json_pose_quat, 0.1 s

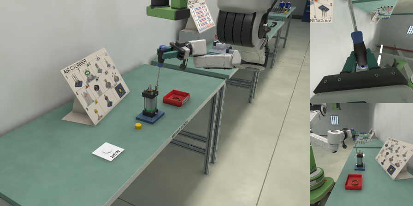R 780 -153 338, 12 99 2, -97 12 -21, 32. Base. Camera -52 676 684, 65 -61 -45, -68 -73 1
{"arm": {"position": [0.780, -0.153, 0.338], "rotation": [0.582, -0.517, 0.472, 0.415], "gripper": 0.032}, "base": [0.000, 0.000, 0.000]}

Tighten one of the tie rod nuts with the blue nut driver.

{"arm": {"position": [0.794, -0.153, 0.339], "rotation": [0.579, -0.497, 0.492, 0.419], "gripper": 0.000}}
